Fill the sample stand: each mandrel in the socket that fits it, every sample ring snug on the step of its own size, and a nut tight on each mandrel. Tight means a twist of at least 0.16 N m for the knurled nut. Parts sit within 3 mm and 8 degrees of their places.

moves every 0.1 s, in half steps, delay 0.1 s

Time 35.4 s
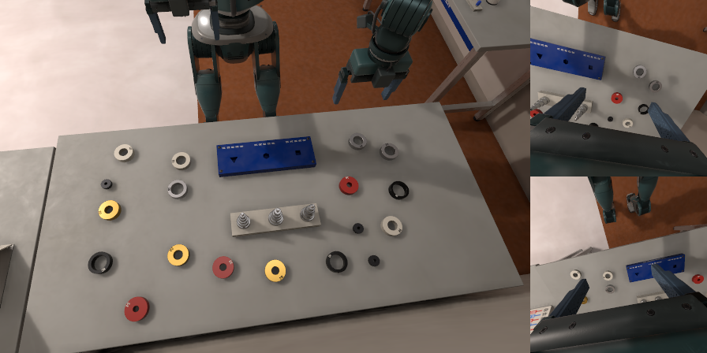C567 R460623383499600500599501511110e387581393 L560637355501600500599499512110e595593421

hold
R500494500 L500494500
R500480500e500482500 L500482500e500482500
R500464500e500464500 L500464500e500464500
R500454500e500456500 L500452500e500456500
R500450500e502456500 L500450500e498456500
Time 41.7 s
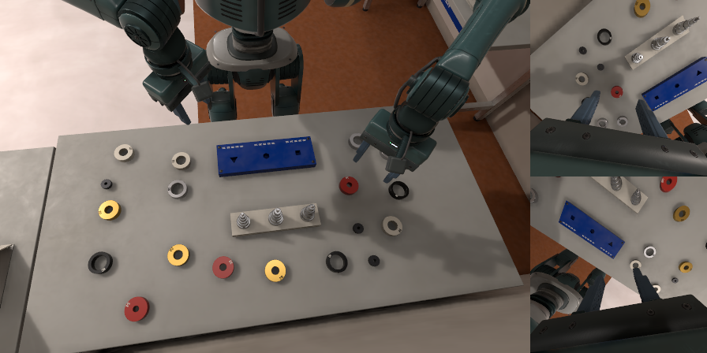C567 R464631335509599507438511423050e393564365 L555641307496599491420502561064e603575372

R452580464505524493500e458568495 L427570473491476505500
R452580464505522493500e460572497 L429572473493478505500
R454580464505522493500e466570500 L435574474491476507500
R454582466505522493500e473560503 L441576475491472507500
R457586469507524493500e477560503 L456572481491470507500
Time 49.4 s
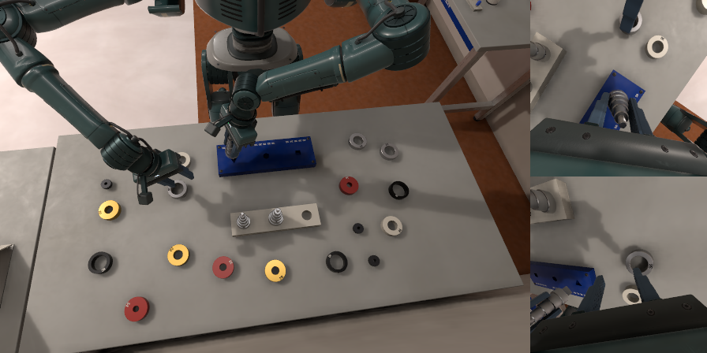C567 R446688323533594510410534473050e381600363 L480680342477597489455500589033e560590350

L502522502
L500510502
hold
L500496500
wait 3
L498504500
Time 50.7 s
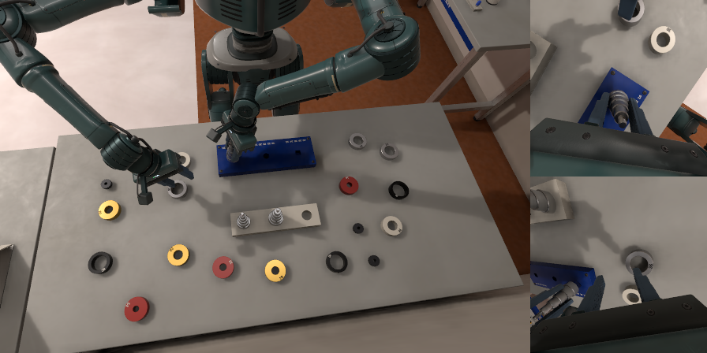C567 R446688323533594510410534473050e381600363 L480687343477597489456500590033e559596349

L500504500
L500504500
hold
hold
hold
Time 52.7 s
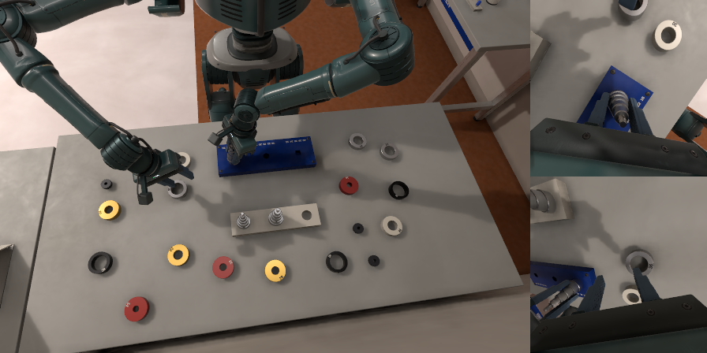C567 R446688323533594510410534473050e381600363 L480691343477597489456500590033e558599349

hold
hold
hold
L500494500500498500515
L500476498500492500500
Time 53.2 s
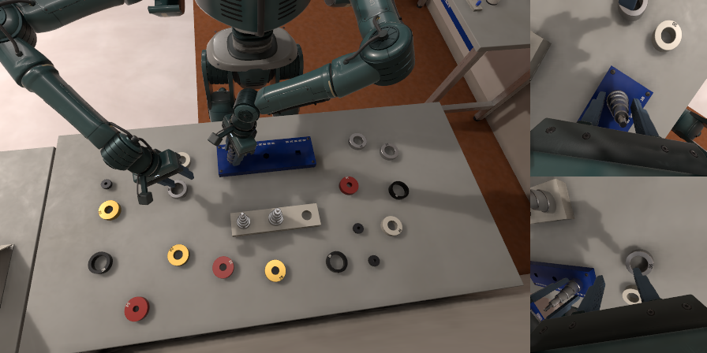C567 R446688323533594510410534473050e381600363 L480691343477597488455500589054e558598349

L502450496500484500500
L505422493500476500500
L510410483500470500500
L520414470500466500500e523444513
L529432457500464500500e527454513
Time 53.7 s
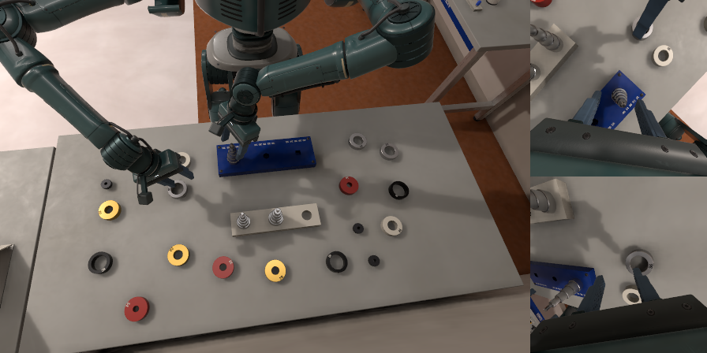C567 R446688323533594510410534473050e381600363 L483671339480596483435500576060e563586351

L539458444502464500500e531476510
L547480431502464500500e529490508
L554492416500464500500e530500506
L561500409500466498500
L566502407500466498500
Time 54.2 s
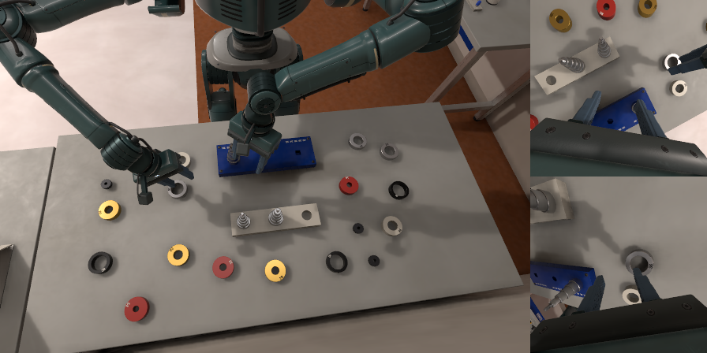C567 R446688323533594510410534473050e381600363 L496665319487597478413500550060e571584353

L563506409500466500500
L559514414500466500500
L551526428500470498500
L536540448498480498500
L520550468498492500500
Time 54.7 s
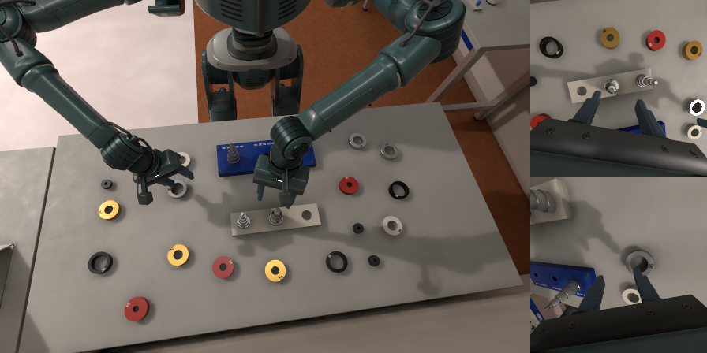C567 R446688323533594510410534473050e381600363 L511670298494597475403500524060e573590352

L508548485
L505536495
L502518500
L500504500500498500500
hold
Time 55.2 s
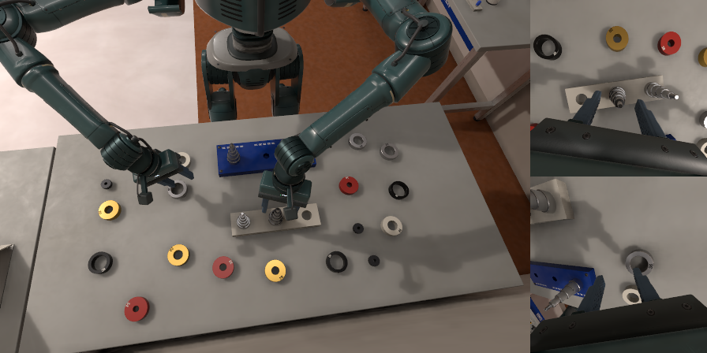C567 R446688323533594510410534473050e381600363 L512678296494597475403500523060e572595351

hold
hold
L498514500500500500494
L498530500
L498546500
L498554502
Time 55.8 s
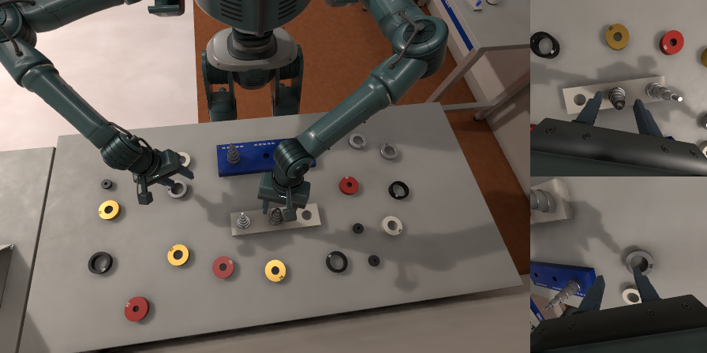C567 R446688323533594510410534473050e381600363 L512682296494597475403500523054e571599350

L498546502
L500532500e490512499
L500516500
L500506500
hold
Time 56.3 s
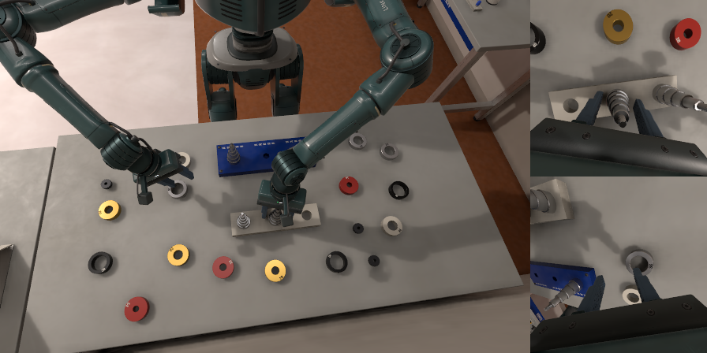C567 R446688323533594510410534473050e381600363 L512691296494597475403500523054e569603350

L500500500500500500467
hold
hold
hold
hold
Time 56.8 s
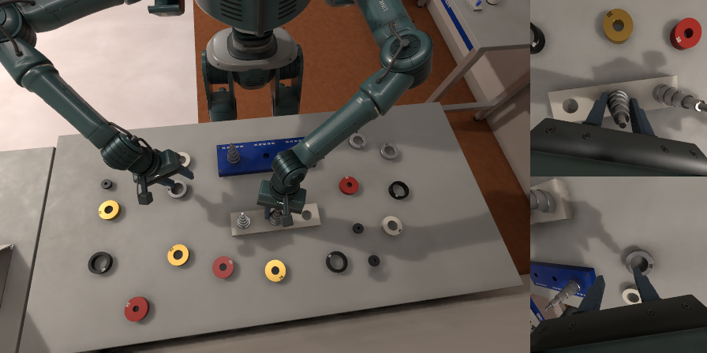C567 R446688323533594510410534473050e381600363 L512691296494597475403500523036e569603350

hold
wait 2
L500480500
L498458502
L486434512
L472424533
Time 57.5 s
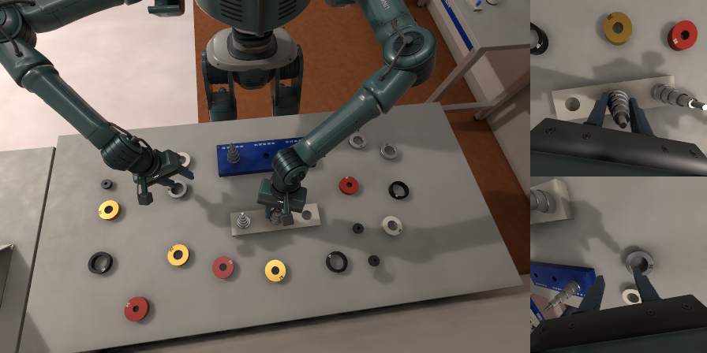C567 R446688323533594510410534473050e381600363 L511686296494597475403500523035e570598350

L454434551
L438454563
L422468559
L412472548
L407476537
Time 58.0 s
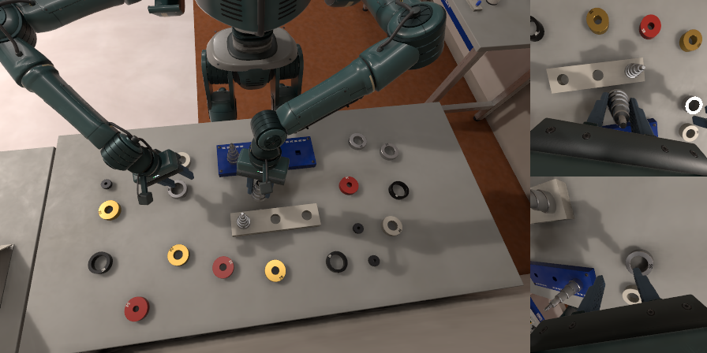C567 R446688323533594510410534473050e381600363 L495673311494597475403500523035e561589350

L404478529500502500500
L407482523e417498502
L413484518
L434486510
L457490507
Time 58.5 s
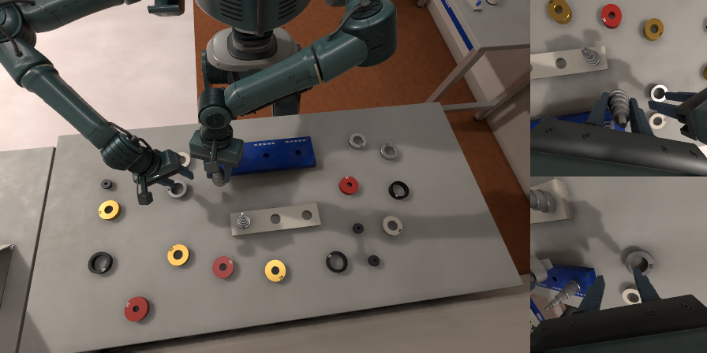C567 R446688323533594510410534473050e381600363 L470668318494597475403500523035e541589351

L479494504
hold
hold
hold
hold
L515498508
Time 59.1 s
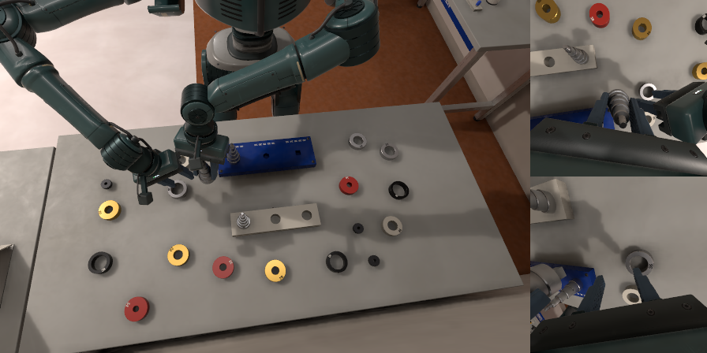C567 R446688323533594510410534473050e381600363 L466668318494597475403500523035e539590351

L534502518
L557504527500502500500
L572506535500506500500
L582508540500506500500
L587510545500506500500
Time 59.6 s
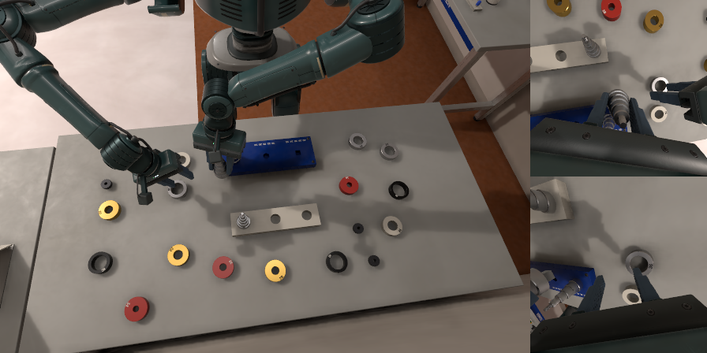C567 R446688323533594510410534473050e381600363 L480670325493597475403500526035e555585351

L587508545500506500500e577478511
L588510543500506500500e573476517
L588508543500506500500
L588508543500506498500
L586510543500506498500
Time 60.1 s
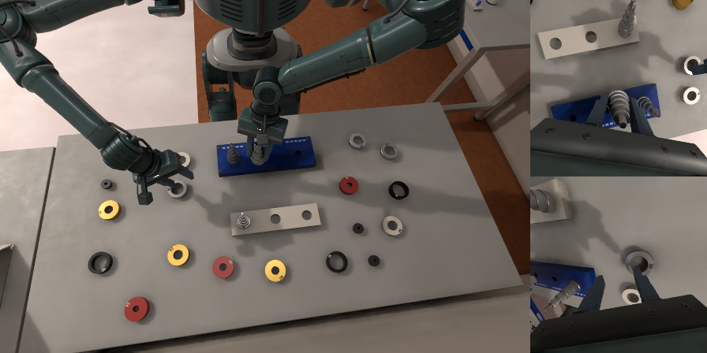C567 R446688323533594510410534473050e381601363 L502673335491596475405500531035e572581354

L586512543502506500500e577494531
L586516543502506500500e580504536
L580520540500506500500e586532539
L559530529500506500500e571556531
L536538516e550558520
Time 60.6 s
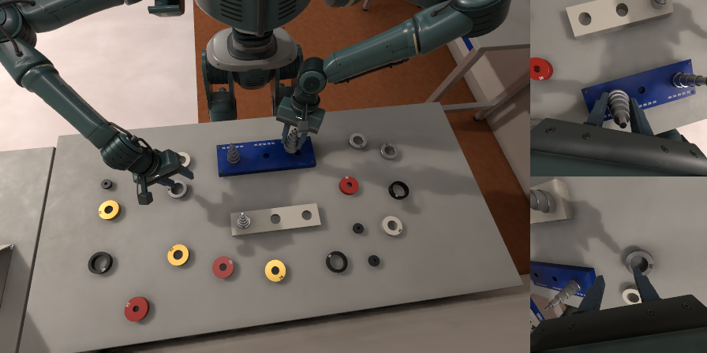C567 R446688323533594510410534473050e381600363 L527678347490597476407500537035e598587364

L515532508
L504520502
L500508500
L500502500
hold
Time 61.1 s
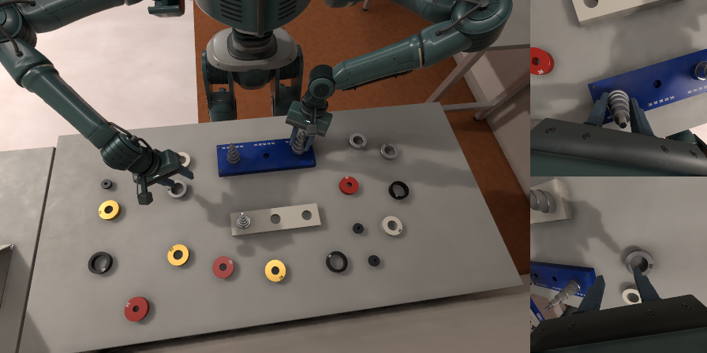C567 R446688323533594510410534473050e381601363 L530685348490597476408500538035e601593365

hold
hold
L502502500
L504508498e511520505
L504508498e513526508
L502506500e509520505
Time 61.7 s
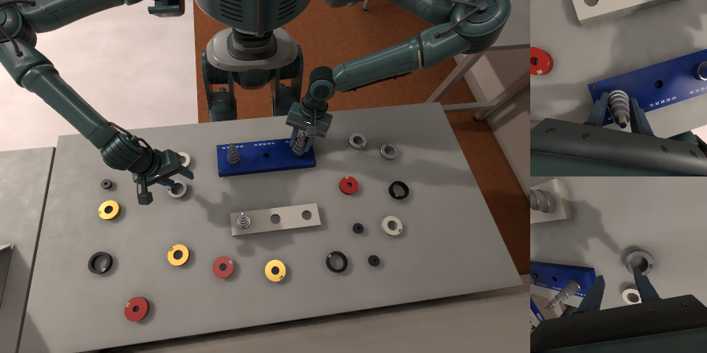C567 R446688323533594510410534473050e381601363 L531687348490597476408500538035e602597365

L500504500
L500506500
L500508500500500500500
L500510500
hold
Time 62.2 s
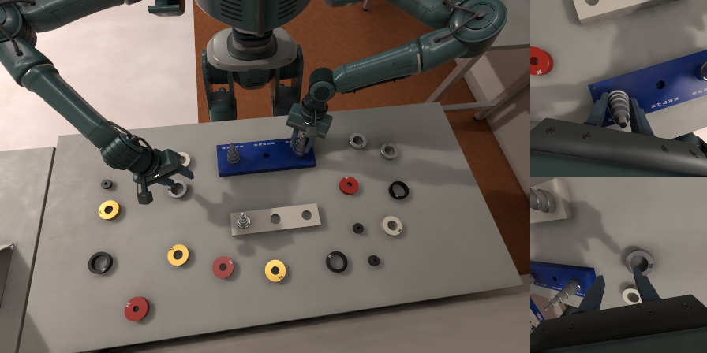C567 R446688324533594510410534473050e381601363 L531687348490596476408501538035e603598366

hold
L500502500
L500496500
L500494500
hold
hold
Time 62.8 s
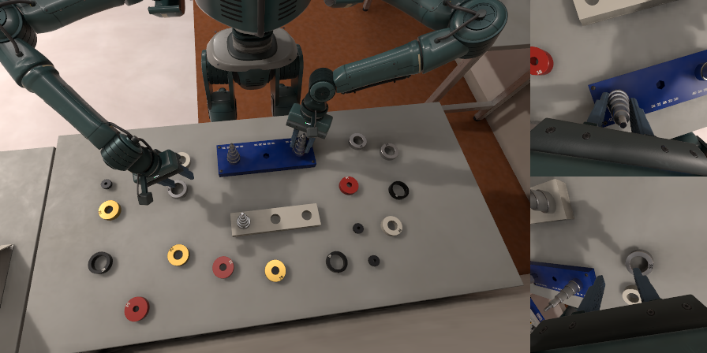C567 R446688323533594510410534473050e381601363 L531687348490597476408500538035e603598366

hold
hold
L500494502
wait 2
L502500500
L502502500
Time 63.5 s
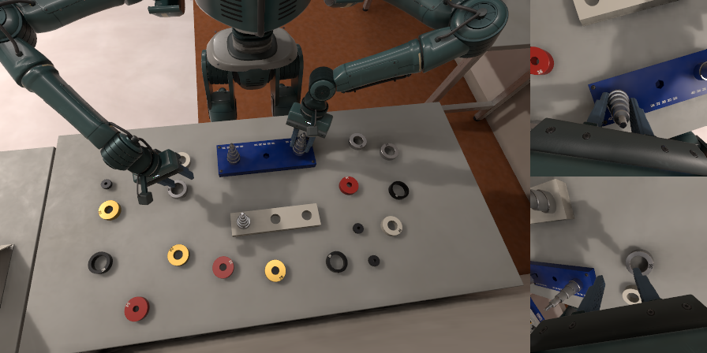C567 R446688323533594510410534473050e381601363 L531687348490597476408500538035e603597366

L500504502
L500504502
L500504500
hold
hold
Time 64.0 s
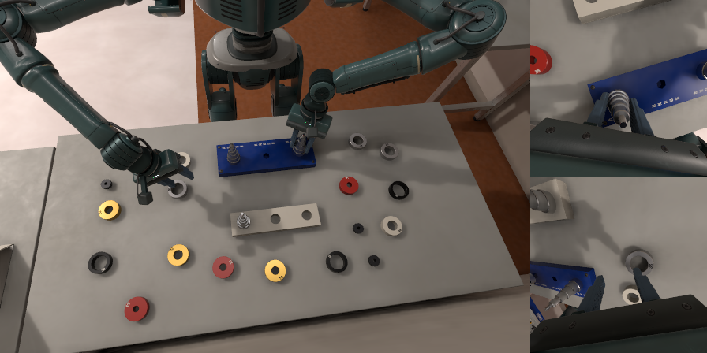C567 R446688323533594510410534473050e381601363 L531689348490597476408500538035e603599366

hold
L500500500
L500504500
L500508500
L500508500
L500508500
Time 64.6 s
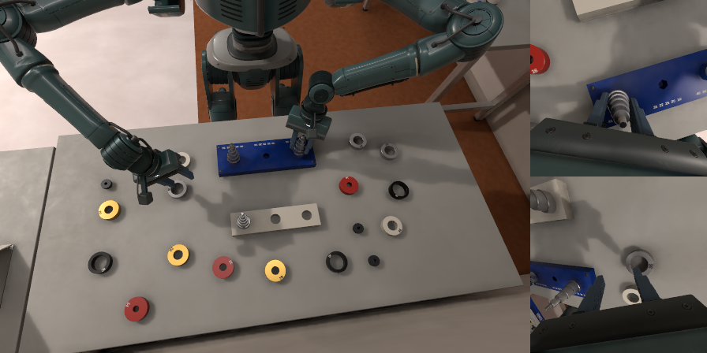C567 R446688323533594510410534473050e381601363 L531690348490597476408500538035e603600365

L500508500
L500506500
hold
hold
L500498500
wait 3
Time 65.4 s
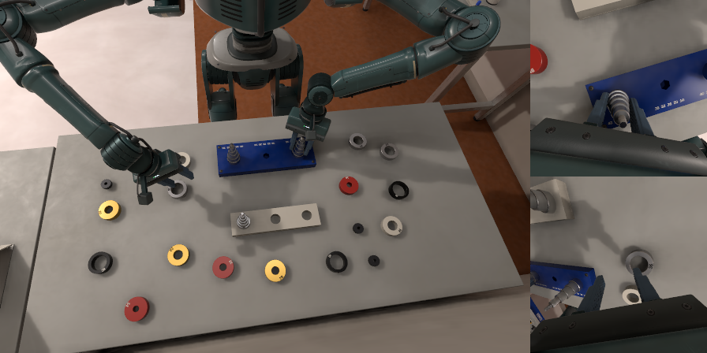C567 R446688323533594510410534473050e381601363 L531692348490597476408500538035e602601365

L500500500500500500512
hold
hold
hold
L500494500500500500513
L497478496500498500500
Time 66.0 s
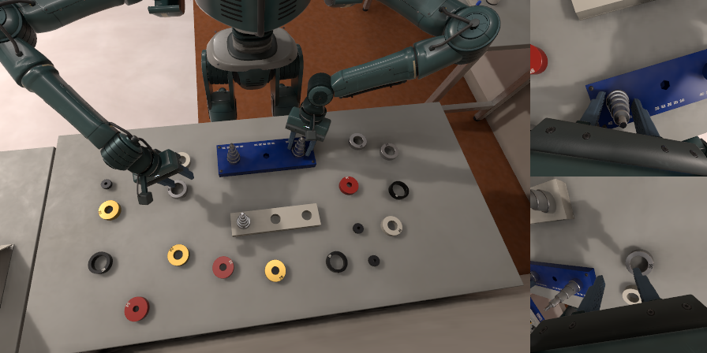C567 R446688323533594510410534473050e381601363 L531692348490597476408500538052e603601365

L488460482500496500500
L471446458500494500500
L457440438500494500500
L448440429500496500500e449460472
L445446425500496500500e443466471
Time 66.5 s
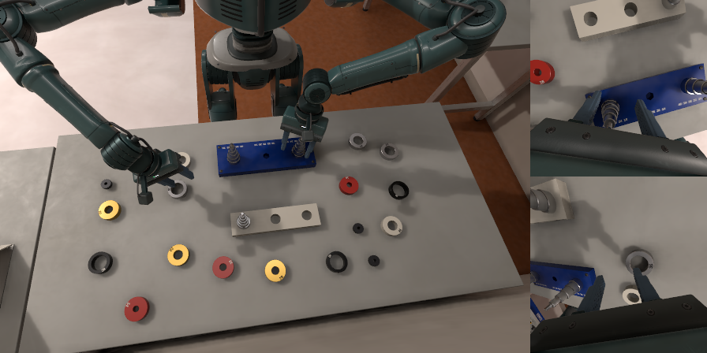C567 R446688323533594510410534473050e381600363 L524679338491597475406500534060e595592361

L441454420500494500500
L439464418500494500500
L438478416500494500500
L436494414500492500500
L436510414
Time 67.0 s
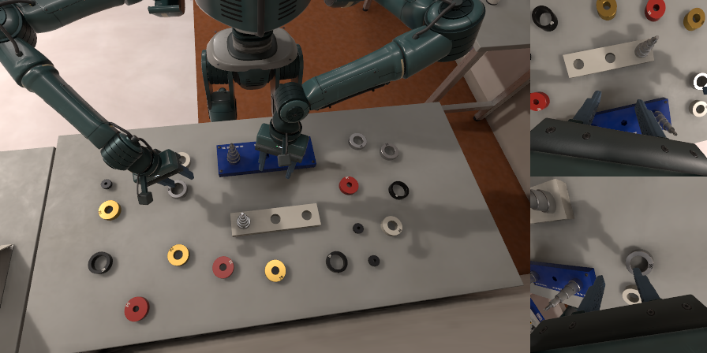C567 R446688323533594510410534473050e381601363 L507669316493597476404500529060e576591353

L438522414498494500500
L441532418498494500500
L450536432498496500500
L467534454498496500500
L483526474
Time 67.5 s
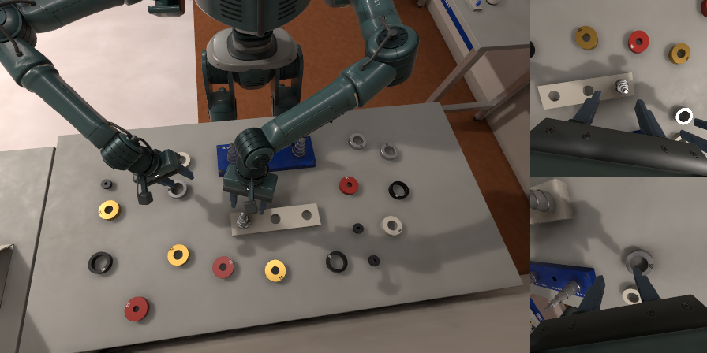C567 R446688323533594510410534473050e381601363 L491675296494597476403500524060e555602349

L495516489
hold
hold
hold
hold
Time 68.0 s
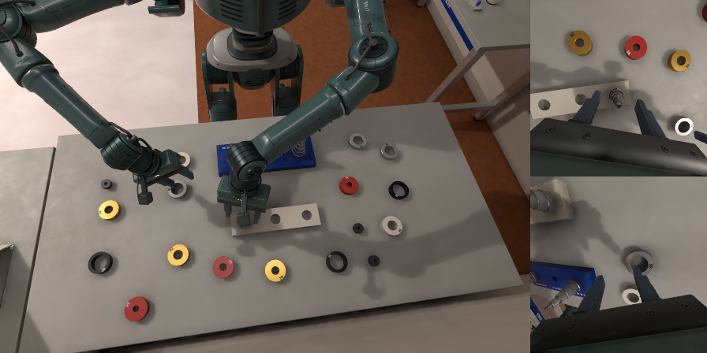C567 R446688323533594510410534473050e381601363 L489678293494597475403500523060e553604349

L500514500500500500494
L500530500
L500548502
L502554500500498500500
L500546502
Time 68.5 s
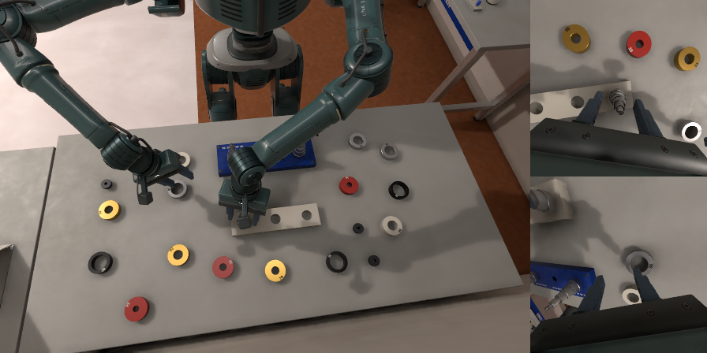C567 R446688323533594510410534473050e381601363 L489687294494597475403500523054e552609349

L500532500
L500518500
hold
hold
L500498500500500500467
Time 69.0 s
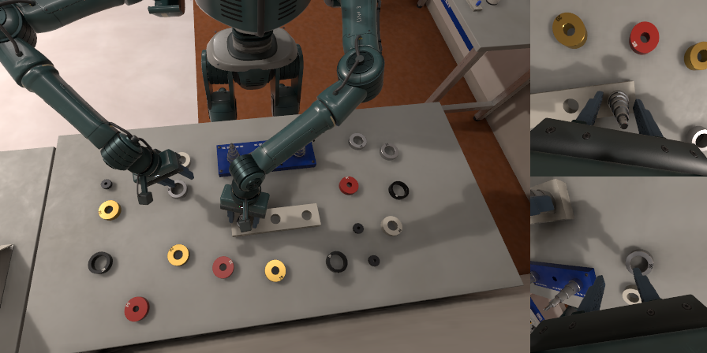C567 R446688323533594510410534473050e381601363 L489692294494597475403500523054e550612349

hold
hold
hold
hold
hold
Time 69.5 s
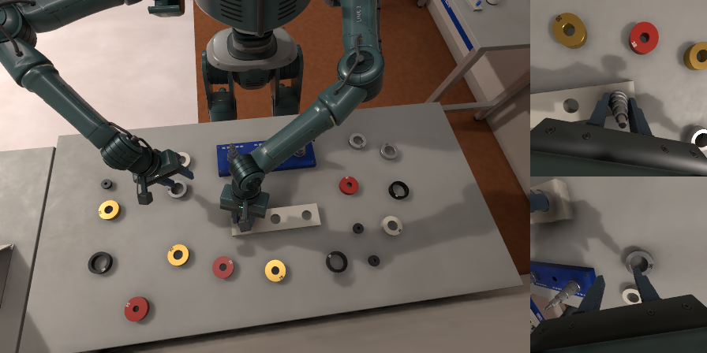C567 R446688323533594510410534473050e381601363 L489691294494597475403500523031e550612349

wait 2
L502484500
L500464502
L493440511
L486428529
L476434549e508444499
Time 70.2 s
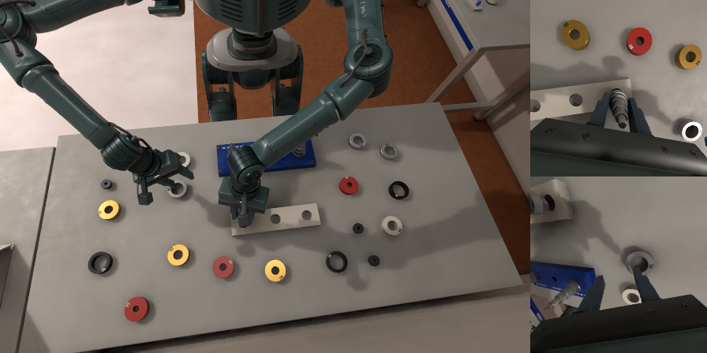C567 R446688323533594510410534473050e381601363 L488681297494597475403500523031e553605349

L464450568
L451460573
L440464565
L435470553
L436476543
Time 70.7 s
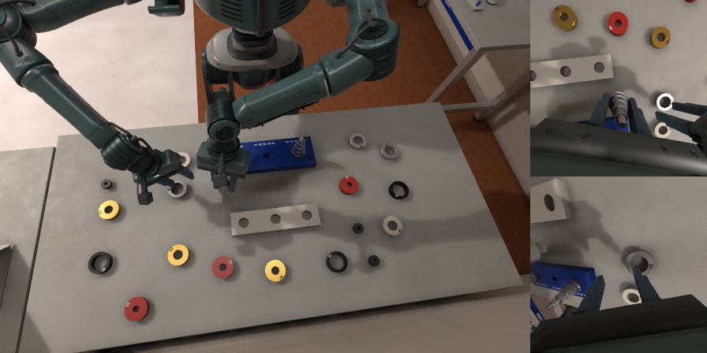C567 R446688323533594510410534473050e381600363 L474670314495597475403500522031e547595349

L448482528
L466488516
L483492506
hold
hold
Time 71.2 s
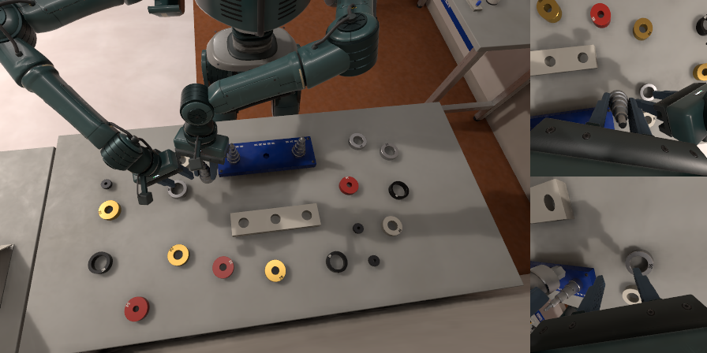C567 R446688323533594510410534473050e381600363 L466668318494597475403500522031e541595350

hold
hold
R486500484496504502500 L517502512500496500500
R468500466491508505500 L533506524500490500500
R448500443487514508500 L554508537500484500500
R434500428483518510500 L569512549500478500500
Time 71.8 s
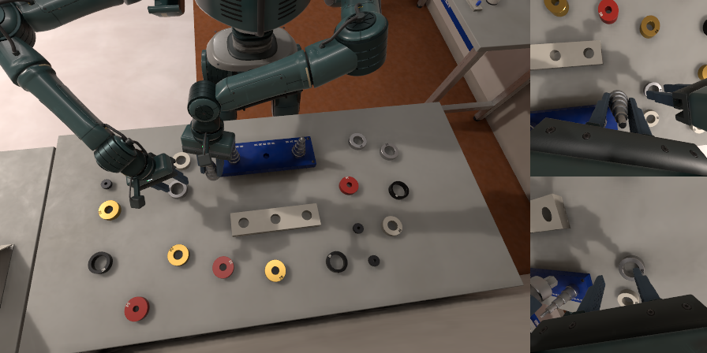C567 R439688316530595503407530477050e380600365 L473669323496597474401500515031e547593350

R425498418478522512500 L580516556500472500500
R424498414478524513522e493510507 L582516558502468500500
R425498416478526513500e498508502 L580516556502466500500e552486504
R427500423476526513500 L574516551500466498500e542488505
R430498425476526515500 L574520551500468498500e542498505
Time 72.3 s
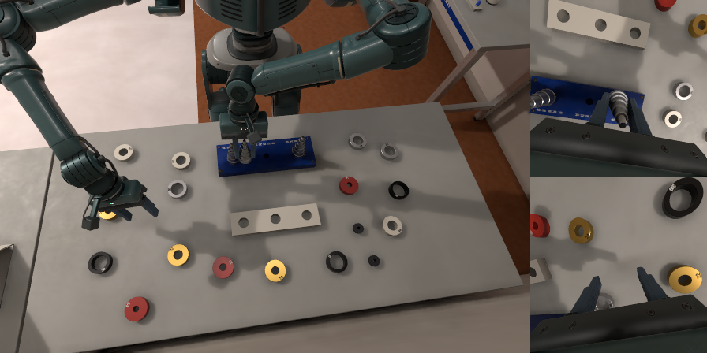C567 R421688296518596480402517492068e379602366 L493674336502596474401499489031e560590350

R436498430476526515500 L570526551502472498500e542504505
R436498430478524513500 L552536536502480500500e524512503
R434500432480522512500 L528540521500488500500
R434504432480522512500 L511532509500494498500
R441508438480522512500 L502522502
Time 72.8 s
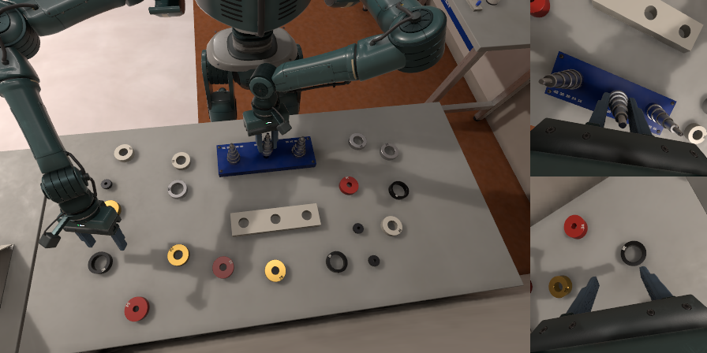C567 R400688275497591458401503515072e383603361 L506684345508597475405500470031e568593350

R461512459485516510500 L500510500
R480514480489508507500 L500502500
R493510493
R498504498498502500500
hold
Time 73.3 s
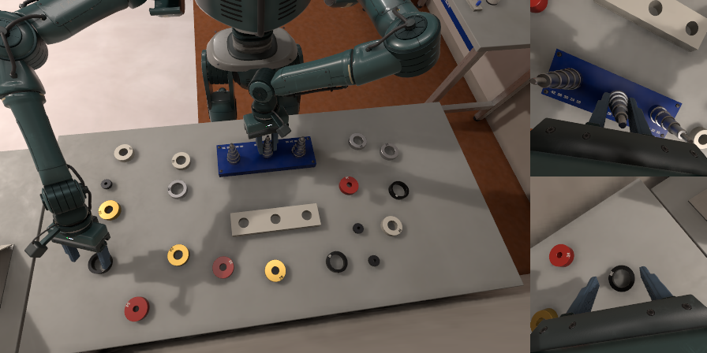C567 R394690269489586451403500523072e385605359 L507686345508596475405500470031e567594350

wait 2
L500500500
L500504500
L502506500
L500506502
L500504502
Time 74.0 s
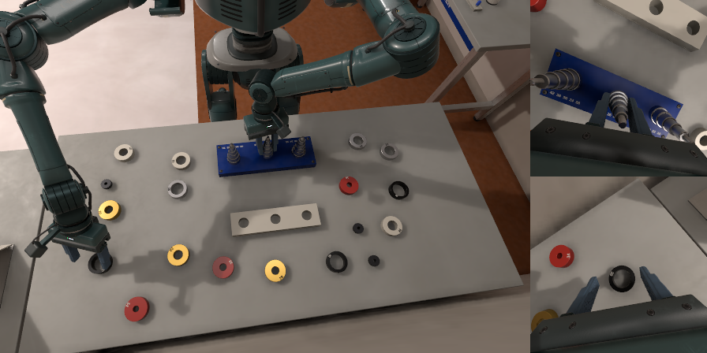C567 R394691269489586451403500523072e385605359 L507687345508596475405500470031e567595350

L500504500
L500504500
L500504500
hold
hold
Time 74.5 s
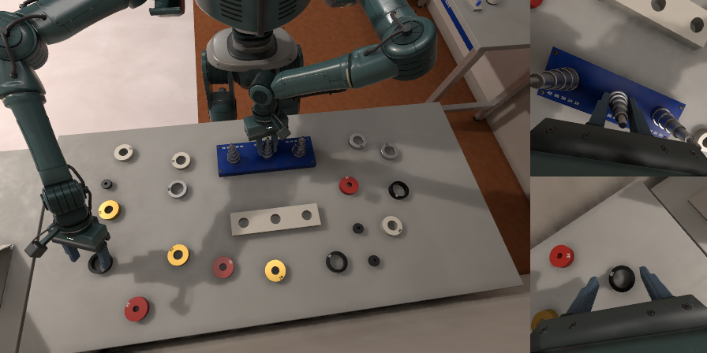C567 R394690269489586451403500523072e385605359 L507689345508597475405500470031e567597350

hold
L500500500
L502504500
L502508500
L500510498
L500510498
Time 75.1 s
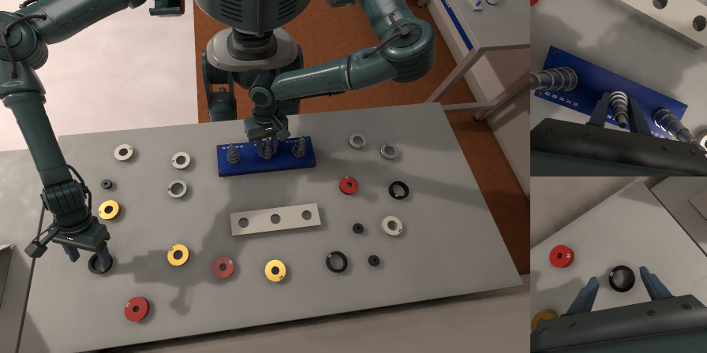C567 R394690269489586451403500523072e385605359 L507691345508597475405500470031e567598350

L500508500
L502506500
hold
hold
L500498500
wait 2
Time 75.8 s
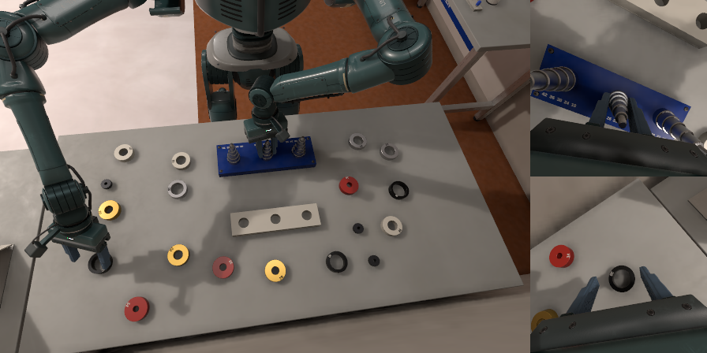C567 R394691269489586451403500523072e385605359 L507692345508596475405500470031e566599350

hold
L500500500500500500512
hold
hold
hold
L500496498500502500529
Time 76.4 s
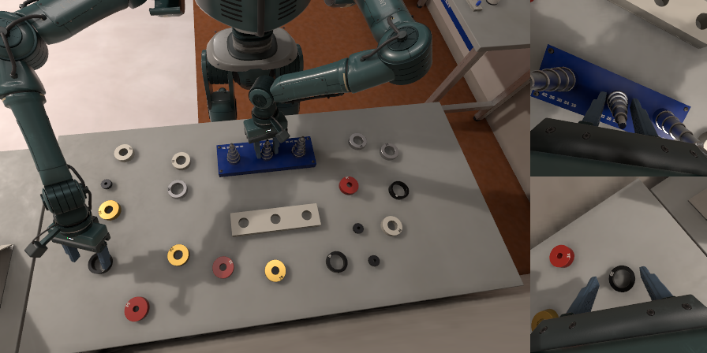C567 R394690269489586451403500523072e385605359 L507692345508596475405500470043e566599350

L505482495498504500500
L513474479494506501500
L528476451492510501500
L543484427492510499500
L550494415494510499500e543482513
